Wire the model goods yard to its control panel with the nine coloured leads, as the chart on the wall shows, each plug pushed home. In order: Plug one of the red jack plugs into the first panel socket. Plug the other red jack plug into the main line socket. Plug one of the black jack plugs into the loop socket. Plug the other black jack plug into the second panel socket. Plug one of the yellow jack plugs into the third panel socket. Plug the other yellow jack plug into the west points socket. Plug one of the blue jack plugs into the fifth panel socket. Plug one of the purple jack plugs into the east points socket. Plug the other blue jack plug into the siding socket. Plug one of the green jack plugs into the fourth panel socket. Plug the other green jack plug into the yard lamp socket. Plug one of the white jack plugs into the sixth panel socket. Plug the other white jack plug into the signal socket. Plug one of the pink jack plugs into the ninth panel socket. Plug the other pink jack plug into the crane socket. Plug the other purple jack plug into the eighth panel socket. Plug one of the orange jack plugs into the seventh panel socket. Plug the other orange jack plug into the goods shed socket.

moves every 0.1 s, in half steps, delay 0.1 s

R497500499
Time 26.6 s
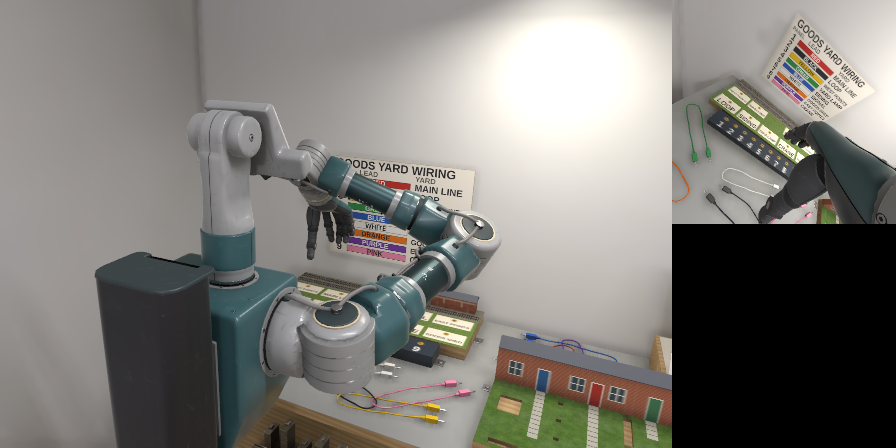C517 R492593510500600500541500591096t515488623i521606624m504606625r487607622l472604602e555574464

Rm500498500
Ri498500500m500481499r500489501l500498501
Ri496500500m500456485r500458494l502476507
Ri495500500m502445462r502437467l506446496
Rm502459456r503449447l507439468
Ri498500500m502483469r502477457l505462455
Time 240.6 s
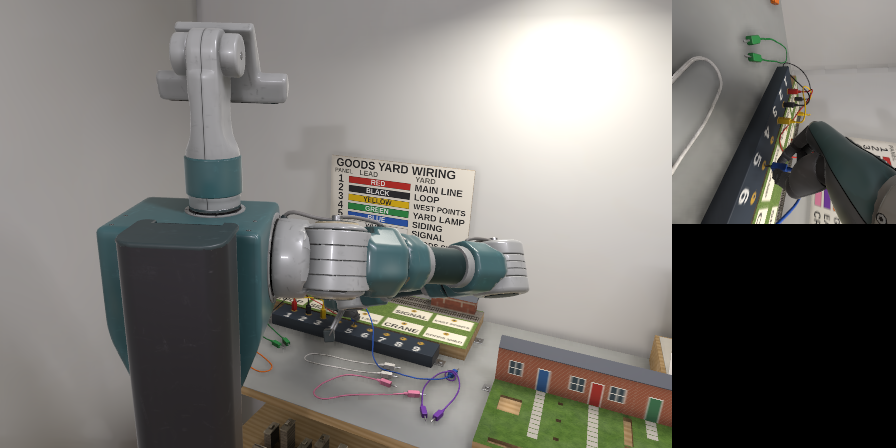C517 R510651543548568555425499567001t516535624i516556626m506545562r490543556l478542551e569584459

Rt502511497i502489496
R497496499t502509498i502491497
hold
hold
Rt501510497
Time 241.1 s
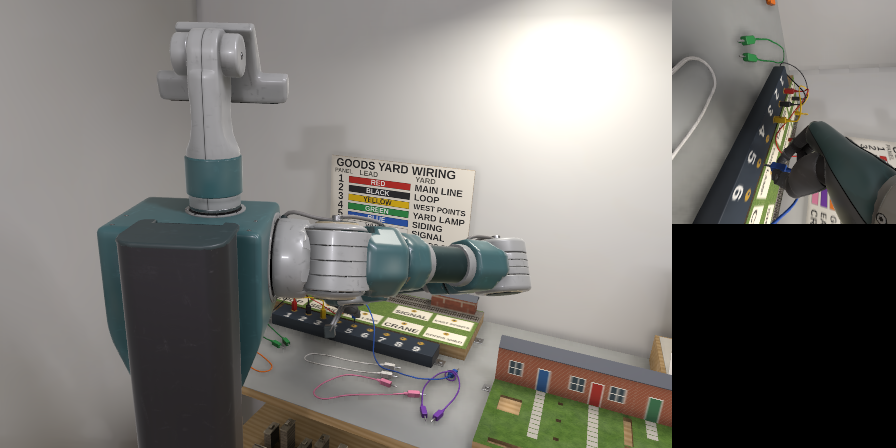C517 R511649543548568555425499567002t517534624i517556626m506545562r490543556l478542551e570583459

hold
hold
R499502498498500501500
R499506498
R499508498498500501500
R497510499
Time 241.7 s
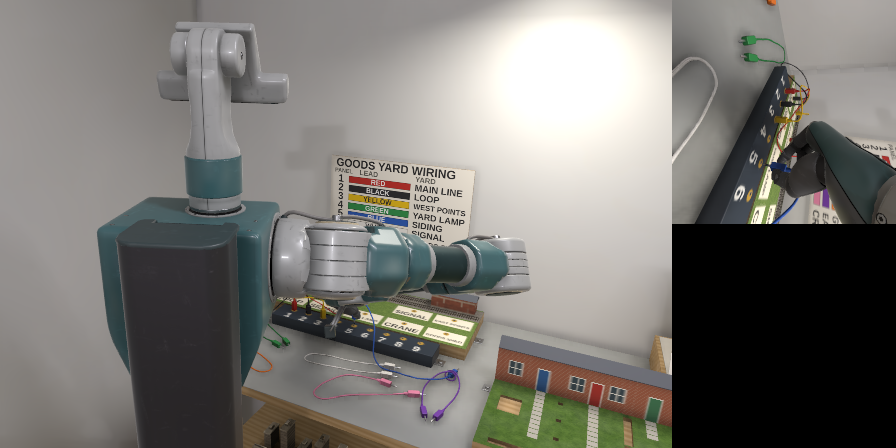C517 R511650543548569555425499567002t517534624i517556626m506545562r490543556l478542551e570583459

R497508499
R497506499
R497502499
R497502499
hold
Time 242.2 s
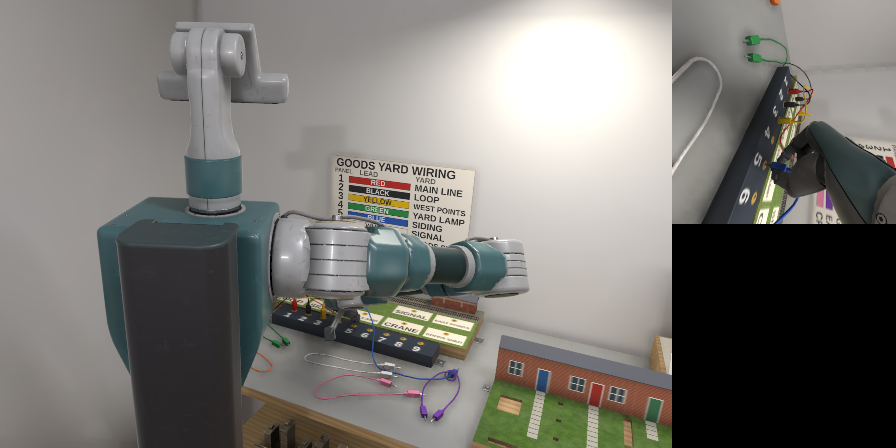C517 R510651543547569554425499567002t517534624i517556626m506545562r490543556l478542551e569584459

R500500494
R500502496
R500502500
R498502501
Rt501512496i502488496
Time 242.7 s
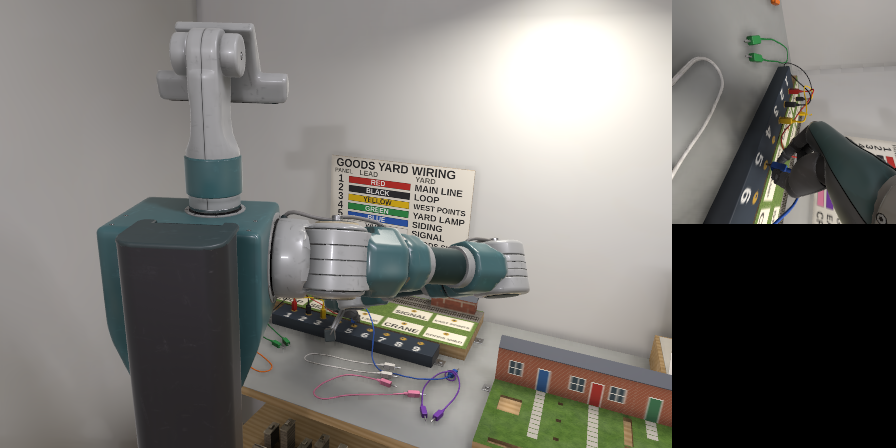C517 R511652543547569554425499567001t517534624i517556626m506545562r490543556l478542551e569584459

Rt501514495i502486494
Rt501516494i502484493
Rt502519492i503480491
R499506498t502518493i503482493
R499512496t501511496i502489496
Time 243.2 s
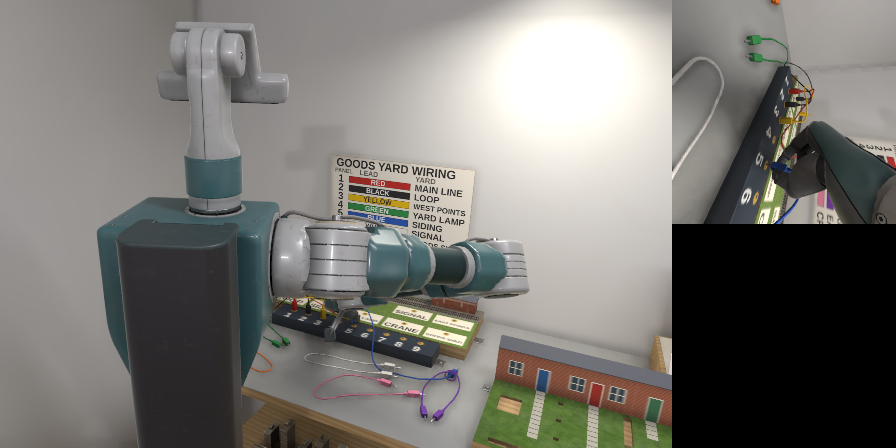C517 R511652543548569554425499567001t517535624i516556625m506545562r490543556l478542551e569584459

R500516496t501511497
R501516497t502513496i503486495
R501520497t503515495i503483494
R500524496t503518494i503481492
Rt504519493i503479491
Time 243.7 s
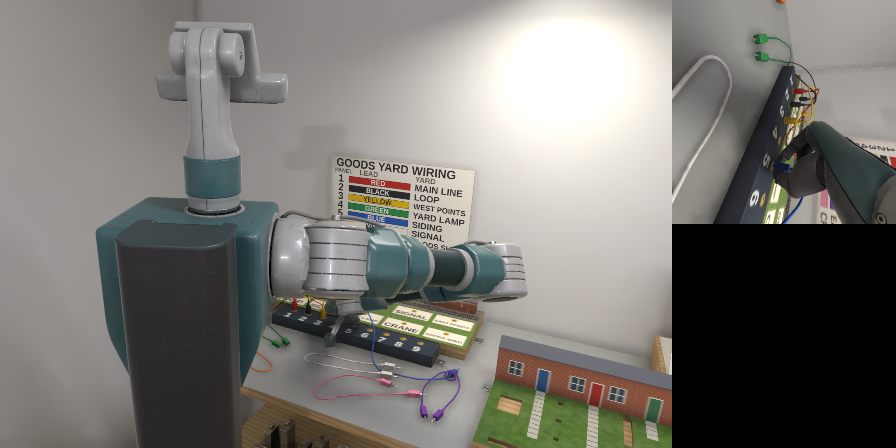C517 R511655543548569555425499567000t515537623i517555626m506545562r490543556l478542551e569586459

R499508496t504518492i504479490
Re498496505
hold
hold
hold
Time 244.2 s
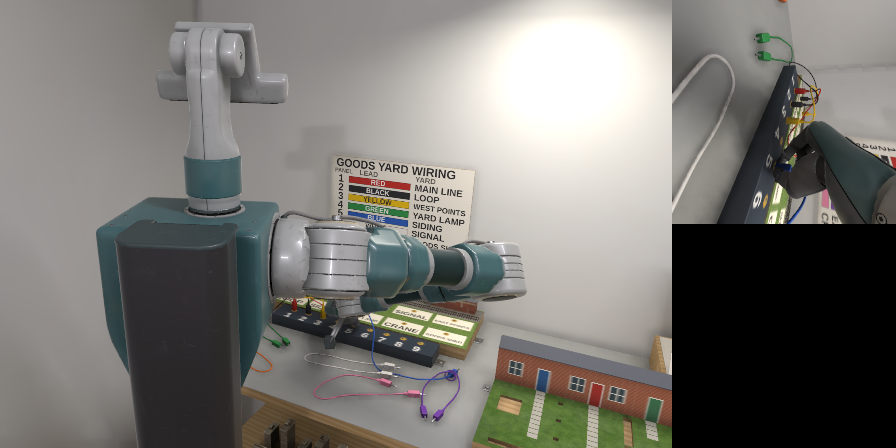C517 R511656543548569555425498567000t516537623i517555625m506545562r490543556l478542551e568585460

R500510496
R500512496
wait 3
R500508496t502511497i502488496
R499504496t500501500i500499500
Rt500499500i500500499
Rt500499499i500501499
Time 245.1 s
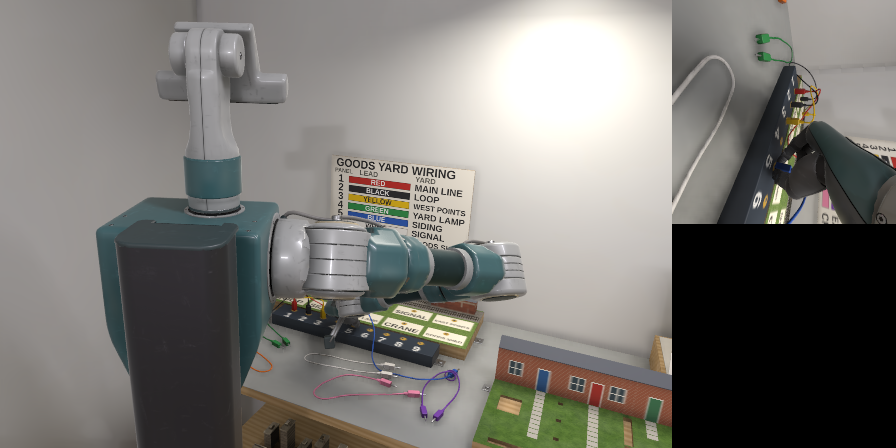C517 R511656543547569555425499567002t516534624i516557626m506545562r490543556l478542551e568585460

Rt500498499i500501499
Rt501498500i500502500
R499502496t500492501i499508500m500499504r500500503l501498502
Rt500491501i499510500r500499504l501497503
Rt500491501i499510500m500499508r500498507l500499504
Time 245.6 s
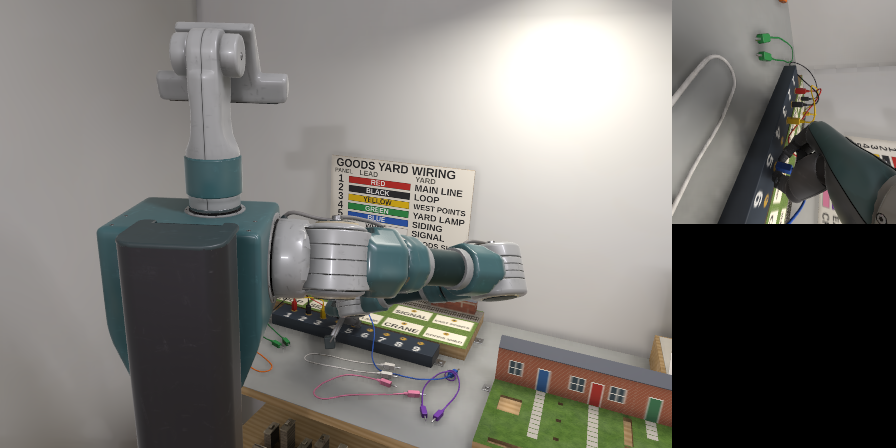C517 R511656542548569554426499567008t515530623i516562625m506544565r490542557l478540552e568585460

Rt501493501i500507500l500499503
Rt501498501i500502500m500500507r500499506l500500506e500518489
Rt502508499i501493499m500500503r500500503l501500504e502532478
Rt502518496i502483496m500500499r500500499l501501500e502540471
Rt503525493i503477493m500500497e500542472
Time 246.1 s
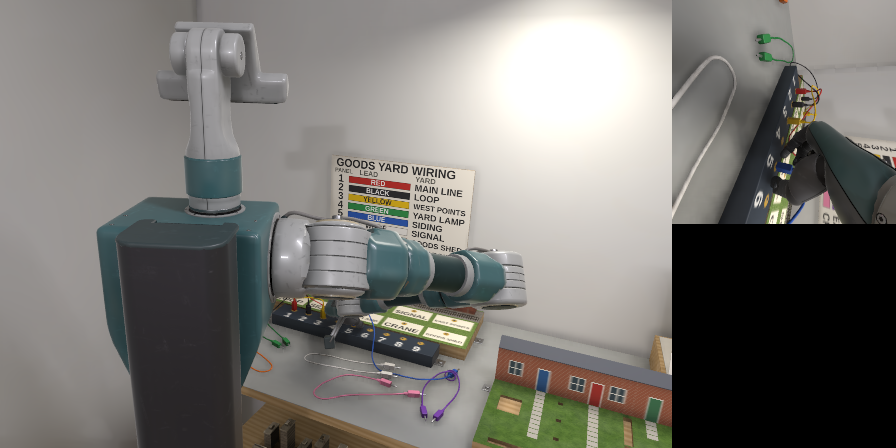C517 R511656542548569554426499567012t514528624i515567625m506543573r490540565l479539559e569589458

Rm500500497r500500497l501500497e498542473
Rt502510497i502489497m500500497r500500497l501500498e495542472
R497500499t501501500i501498500m500500497l500500498e493542472
Rt500498501i500501501m500500497r500500497l500500498e492542473
Rt500497501i499503501m500500497l500500498e489542472
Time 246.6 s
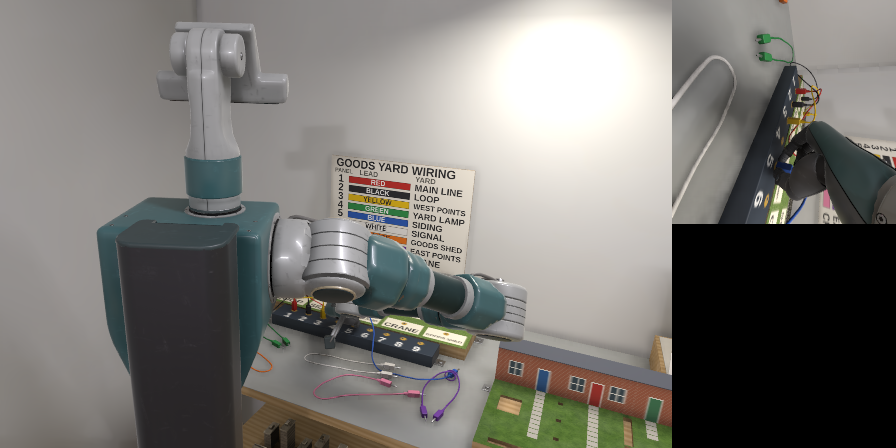C517 R511656542548569554425499567000t515536622i517559623m507543568r490540561l479540555e568600451

Rt500497501i499504501m500501498r500501498l500501498e486544471
Rt500499501i499501501m500501500l500501500e484546470
Rt500496501i499502501m500500502r500501501l500500501e483544472
Rt501494501i500504501m500500504r500500503l501499503
Rm500500505r500500504l501499503
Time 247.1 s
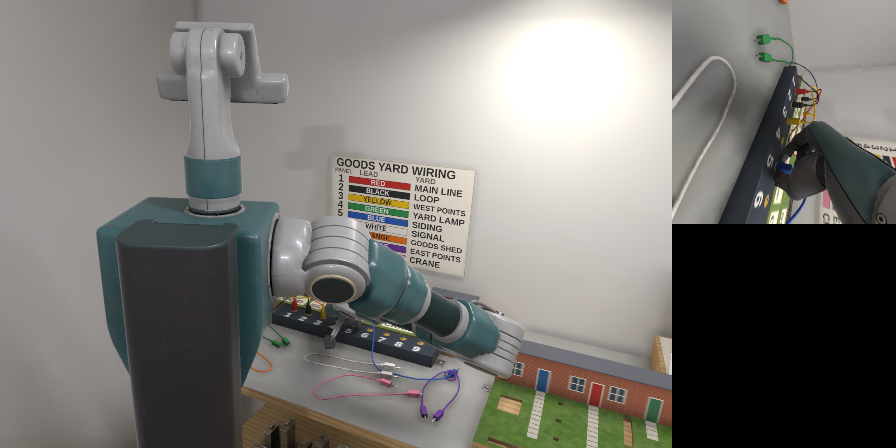C517 R511656542547569554425499567005t514533624i515561625m507544567r490541560l478540554e564611443

Rr500499504l501499503
Rm500500503l500500502
hold
R497500497r500500501l500500501
R493492492
R487482484
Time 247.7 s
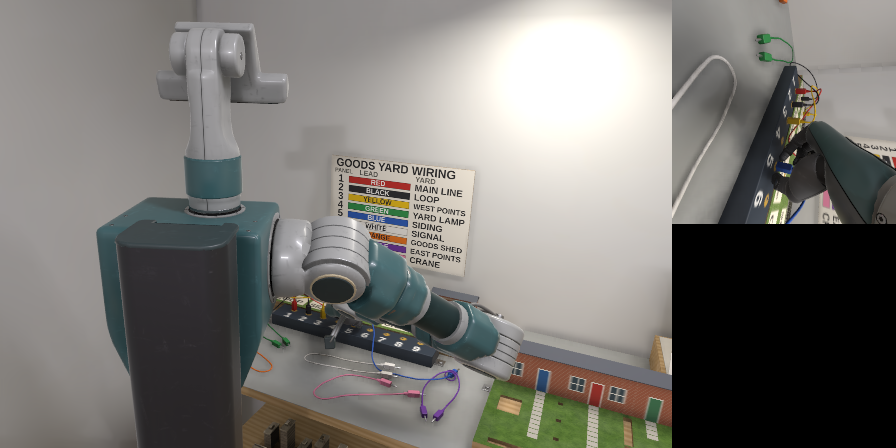C517 R511656542548569554425499567010t514529624i516564625m507544572r490540564l479539558e564612443

R479464474500498500500
R478452466496494501500i499501500m499500502r500500501l500500501
R490442463493484505500t499499500
R504442466488472509500r500500501l500500501
R519450473485464510500m500500501
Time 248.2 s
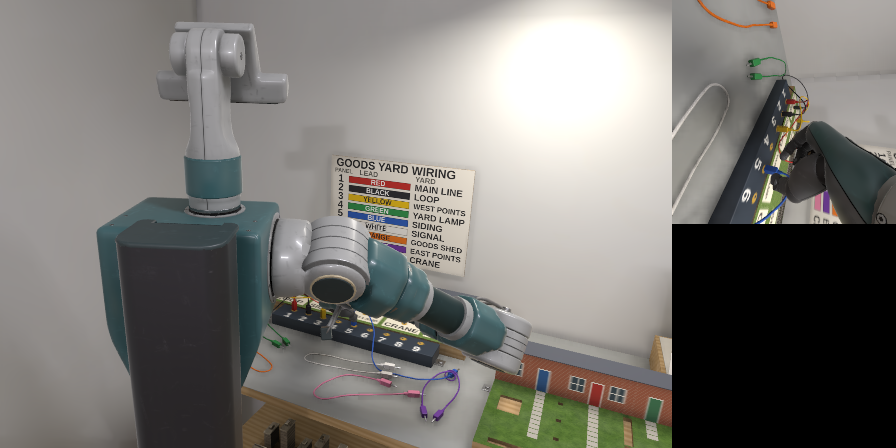C517 R507647536543571555422500562012t515528624i515566625m506544574r490540565l479539559e568607441

R528458478482462509500
R531468481480462510500
R529478482480462510500
R528484483481464507500
R528490485481462505500e507464497
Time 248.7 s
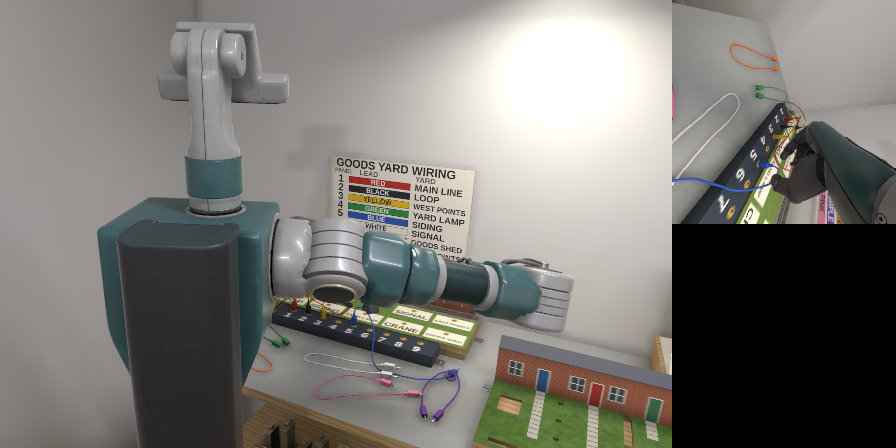C517 R513638529518583553405500532012t515527624i515566625m506543574r490540566l479539559e578584435

R528494485478456504500
R530494484475454503500
R528496483475450501500
R529496482474450499500
R529496482473450496500
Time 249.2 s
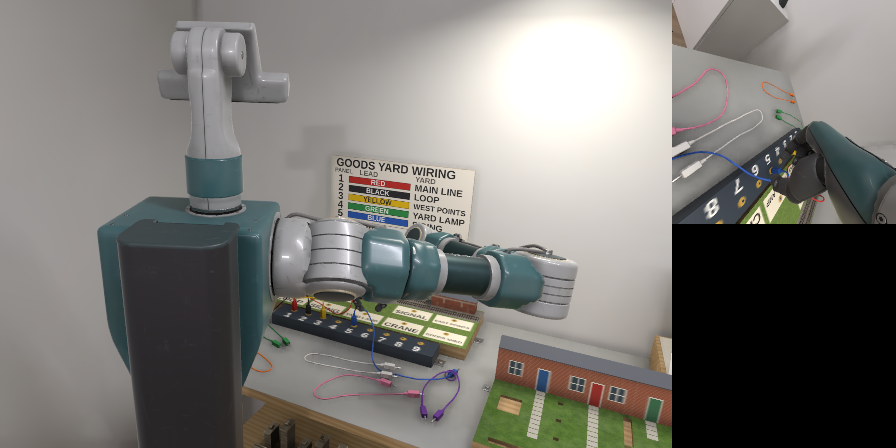C517 R521636524497593538400500493013t515527624i515566625m506543574r490540566l479539559e579581438

R529496482473450491500
R528496483475450491500
R527498481476450488500
R529498480476450484500e475500557
R529498480477450481500
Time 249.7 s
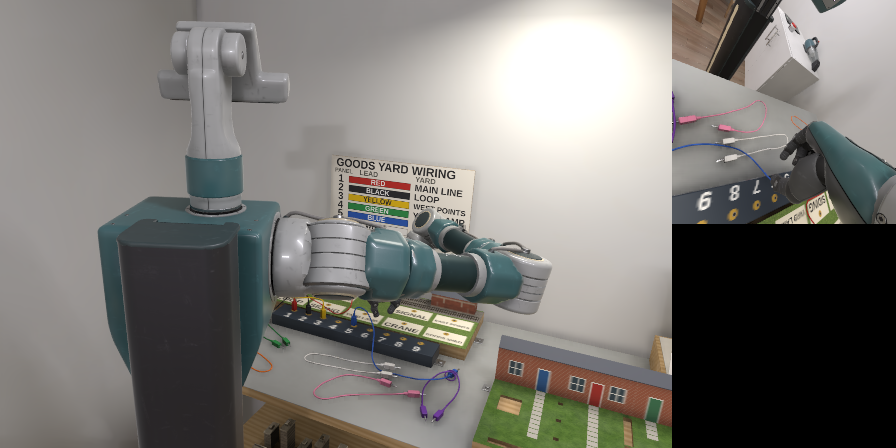C517 R528636519491599513414499449013t515527624i515566625m506543574r490540566l479539559e573584451

R529500480479450480500
R527502481480450478500e476490544
R527502481484450476500e481476540
R524500480486452475500e485470534
R523502476488452475500e489470526
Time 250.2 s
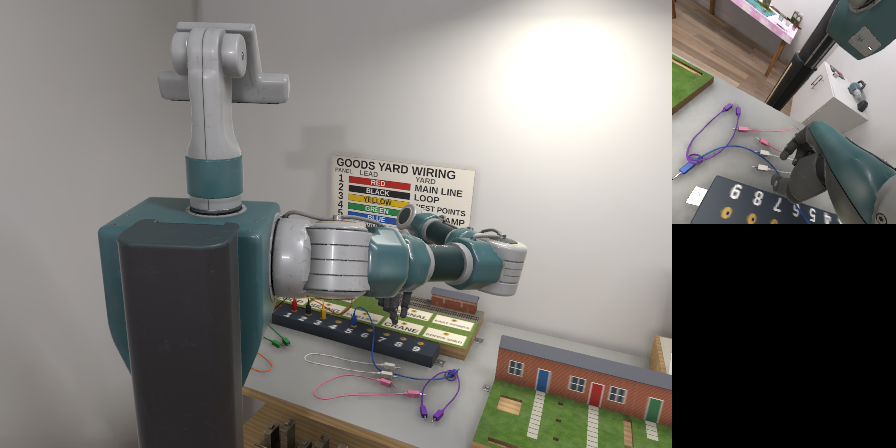C517 R537636513507600495446500416013t515527624i515566625m506543574r490540566l479539559e568581463

R523500476492450473500e492462523
R525498475493450472500e496452517
R527498475494450474500e499458509
R525498475496452474500e500468504
R525500475500452472500e502472499
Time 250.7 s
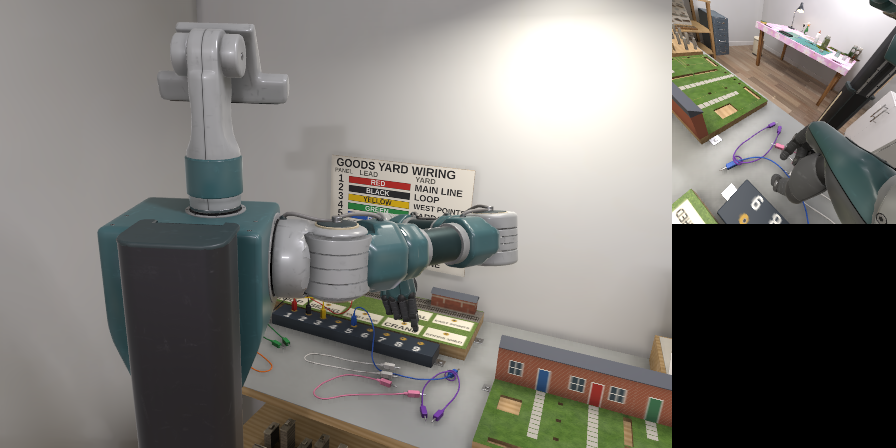C517 R545636507533595497490500401013t515527624i515566625m506543574r490540566l479539559e566571467

R524500473502452473500e507480491
R525508471505452474500e514488482
R527516470508452476500
R528530472509452475500
R526544473512452476500
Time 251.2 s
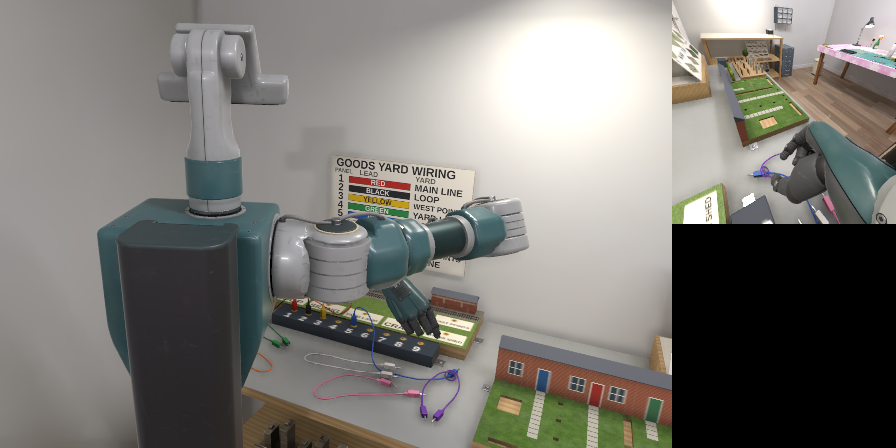C517 R553638501551584519534500406013t515527624i515566625m506543574r490540566l479539559e569566464

R522554474512456480500
R519556477510462483500
R511548485508474488500
R505534490504486494500
R500516496502494499500
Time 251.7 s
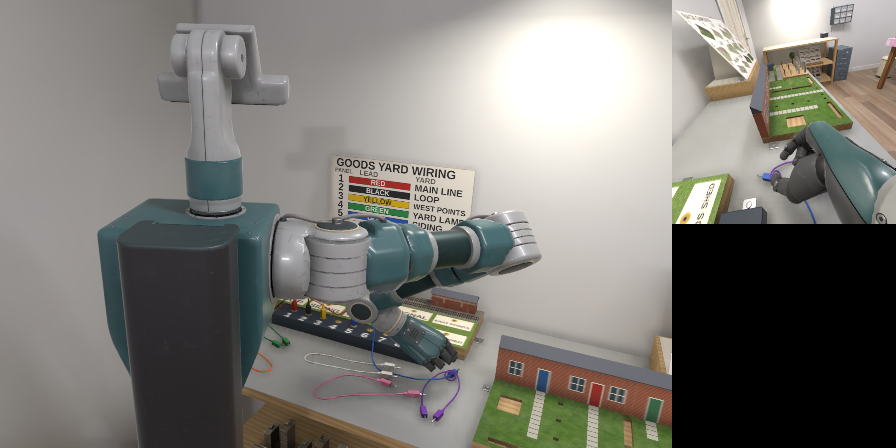C517 R560651497553572546566500425013t515527624i515566625m506543574r490540566l479539559e571572460

R499506496
hold
hold
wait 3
R498496501
hold
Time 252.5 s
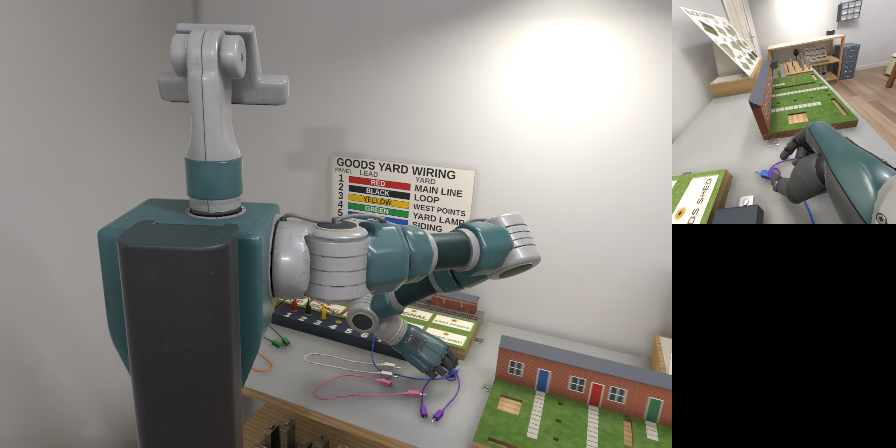C517 R560653496552571548568500427013t515527624i515566625m506543574r490540566l479539559e571573460

hold
R498492494500508500500
R497486493500516500500
R494476490499530503500
R491466488497542503500
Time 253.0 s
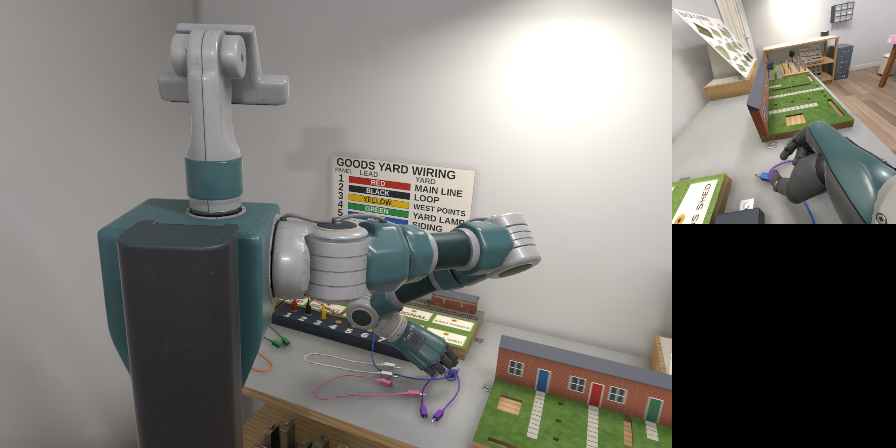C517 R560651496554571545564500423013t515527624i515566625m506543574r490540566l479539559e571573460

R490460487496548506500
R492460486496552506500e501484502
R494460485498554507500e498476505
R494460485498554507500e501468502
R495466487498554507500e502474499
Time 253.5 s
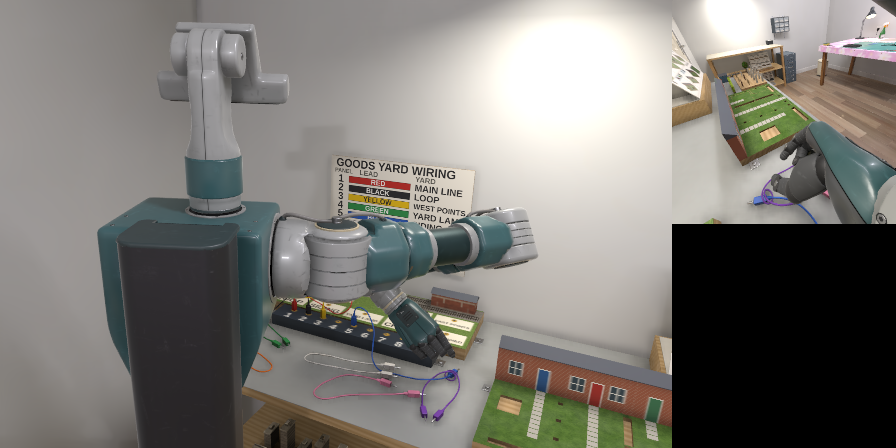C517 R559642491564575516524500403013t515527624i515566625m506543574r490540566l479539559e571569461

R497474486500556506500e504486494
R499484487500556506500
R499492487500554506500
R497498488503554507500
R498498490505554507500
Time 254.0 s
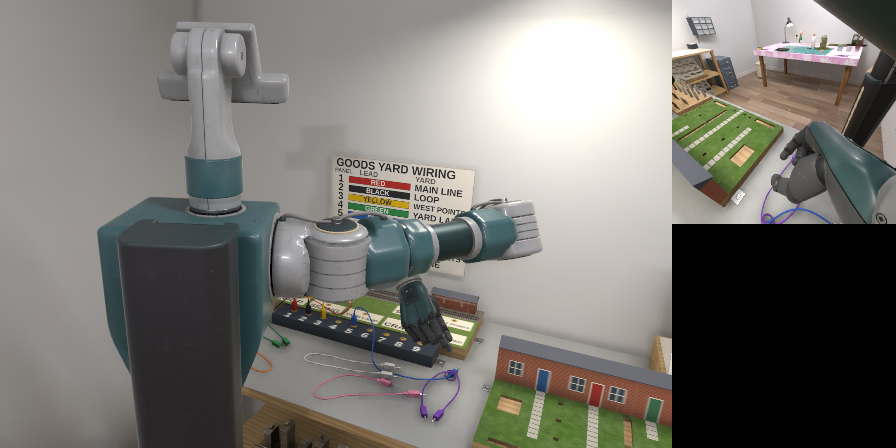C517 R558636487559579484474500404013t515527624i515566625m506543574r490540566l479539559e572566459

R499498487504554505500
R497500488504554505500
R497500486505554507500
R499498487505554507500
R500496485506554504500
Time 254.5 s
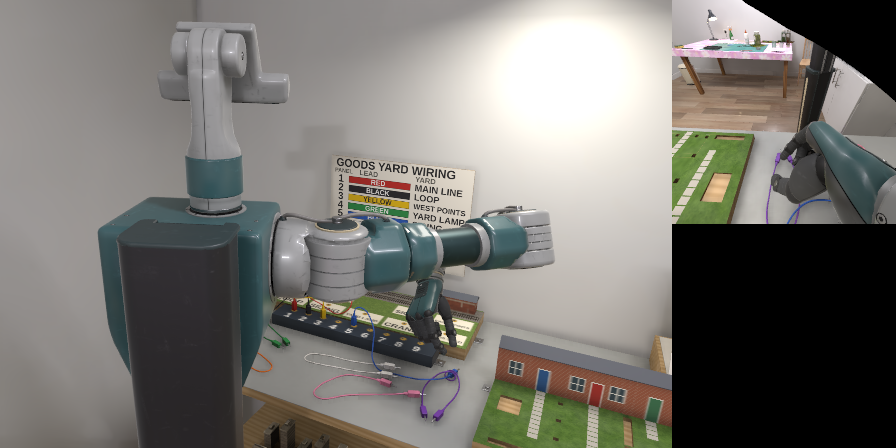C517 R557636483539583462430500429013t515527624i515566625m506543574r490540566l479539559e575567452

R500498485506554504500e517482461
R500498485508554503500e517484455
R499498487507554502500e515498445
R500500483507554502500
R500500483507554502500
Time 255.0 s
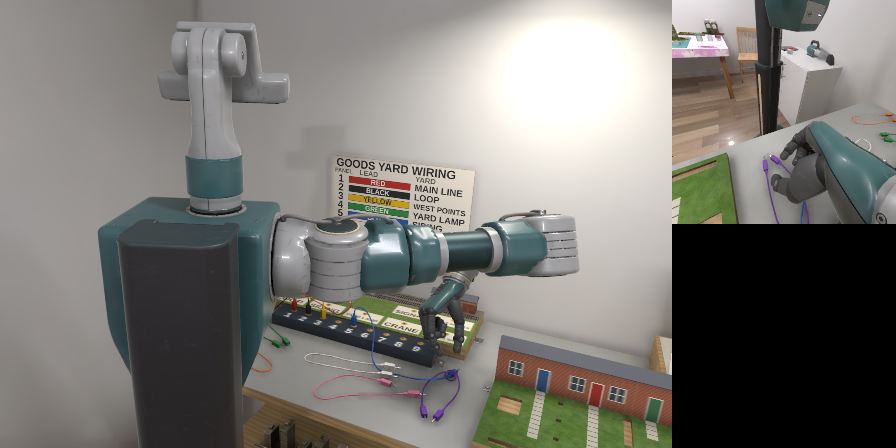C517 R557636480514587453404500472013t515527624i515566625m506543574r490540566l479539559e580566439

R500502483509554501500
R500504483508554499500
R499512481508552499500
R498522477508554499500
R499530475507554497500
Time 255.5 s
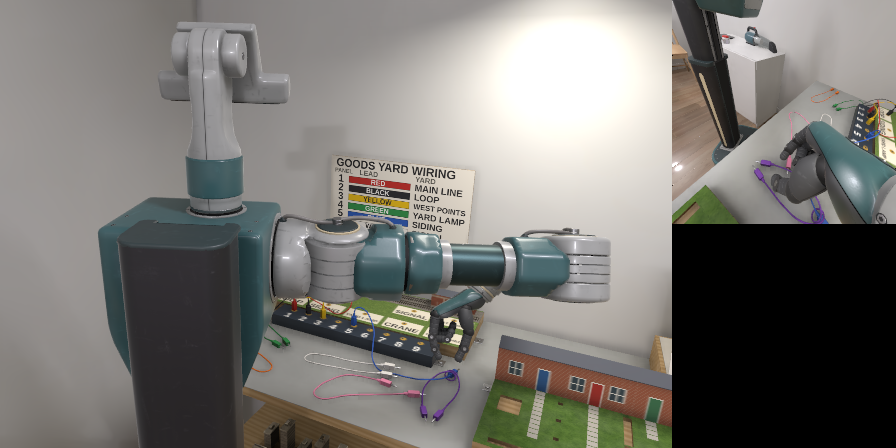C517 R556638476491590458402500522013t515527624i515566625m506543574r490540566l479539559e582567419

R498534473507552497500
R497536475506546498500
R497532482506538498500
R496528489504524499500
R496520495502512499500
